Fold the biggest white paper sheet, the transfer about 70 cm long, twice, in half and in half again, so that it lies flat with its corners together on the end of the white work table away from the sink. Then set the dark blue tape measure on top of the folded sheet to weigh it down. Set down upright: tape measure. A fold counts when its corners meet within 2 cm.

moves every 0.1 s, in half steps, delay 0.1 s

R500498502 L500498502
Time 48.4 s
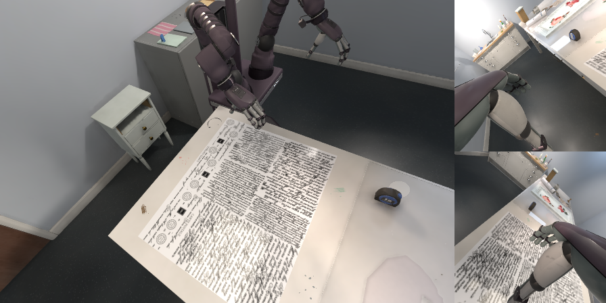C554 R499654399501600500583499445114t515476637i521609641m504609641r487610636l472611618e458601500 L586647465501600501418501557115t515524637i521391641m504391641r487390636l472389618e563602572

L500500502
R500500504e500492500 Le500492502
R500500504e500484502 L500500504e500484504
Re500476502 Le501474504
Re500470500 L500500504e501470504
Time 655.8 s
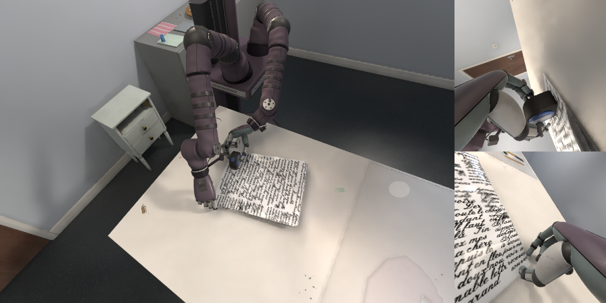C554 R459709339500600500518500402009t516527640i515566641m506535580r491532570l478532562e466592431 L483700384473538412595495469038t515488640i524437641m506435640r491468570l478469563e542624496

Lt500495499i500501499m500505500
Lt500494499m500505500
Lt500499500m500505500
Lt500496500i500503500m500502499
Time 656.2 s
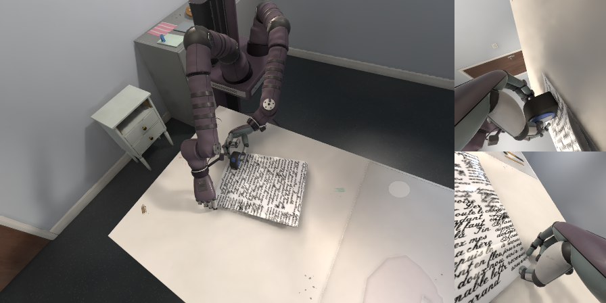C554 R460709339500600500518500402009t516527640i515566641m506535580r491532570l478532562e466592431 L483700384473538412595495469030t515484639i524439640m506439641r491468570l478469563e542624496

Lt500490499i499506499m500504498r500500498l500499498
Lt501483497i499509498m500506496r500500496l500500497
Lm500507496l500500497
Lt501483496i499509497m500509496r500499496l500500497
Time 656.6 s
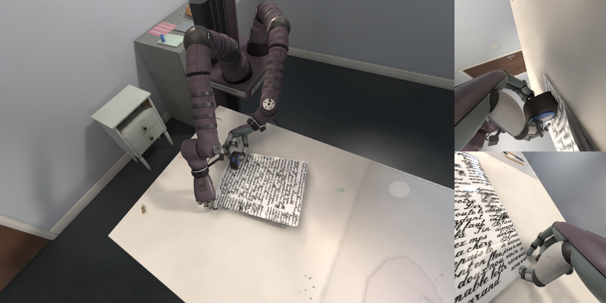C554 R459709339500600500518500402009t516527640i515566641m506535580r491532570l478532562e466592431 L483700385472538412595495468028t515483640i524440641m506440640r491468567l478468560e542624496

Lt501483497r500499496l500499497
Ll500499497
Lr500499497l500499497
Li498509497r500499497l500499497
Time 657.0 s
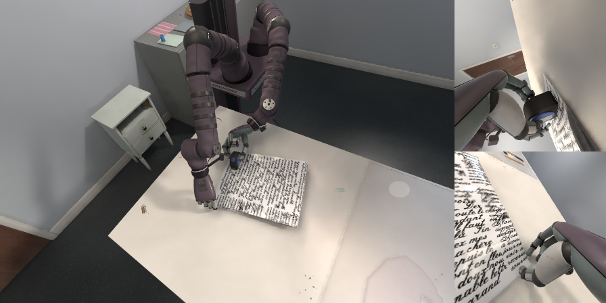C554 R459709339500600500518500402009t516527640i515566641m506535580r491532570l478532562e466592431 L483700384472538412595495469027t516482640i524441641m507440640r491467563l478467557e542624496

hold
Lr500499497l500499498
hold
hold
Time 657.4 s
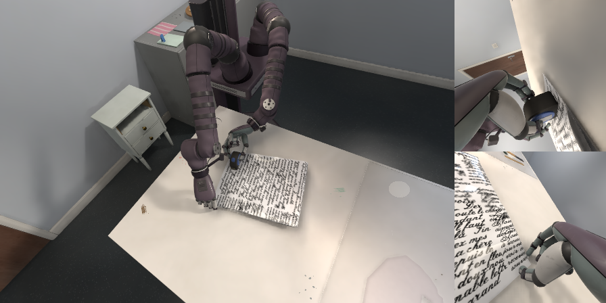C554 R459709339500600500518500402009t516527640i515566641m506535580r491532570l478532562e466592431 L483700384473538412595495469027t515482640i524441640m507440640r491465559l478466553e542625496

Lr500498499l499499499
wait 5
L500496504
L500494504
L500492504
L500490504
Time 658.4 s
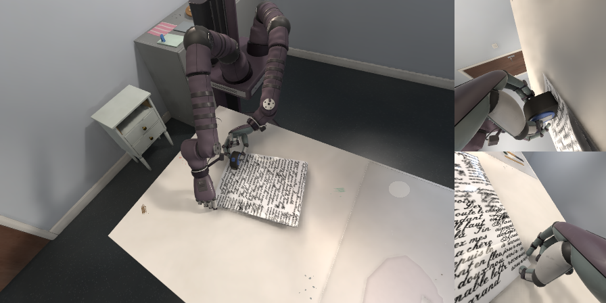C554 R459709339500600500518500402009t516527640i515566641m506535580r491532570l478532562e466592431 L483700385473538412595495468027t516482640i524441641m507440640r491463557l477465552e542624496

L500490502
L500490502
hold
hold
